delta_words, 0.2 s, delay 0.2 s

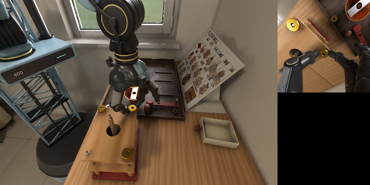R -33 340 315, 1 100 -1, 75 -1 66, 24, tips 0 -25 176, 30 94 176, 0 23 178, -30 95 176. Camera 1364, -2 66 75, 100 3 0

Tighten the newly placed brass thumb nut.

R right 0 cw 27 close 15t500506497i500500500m500488496r500500500
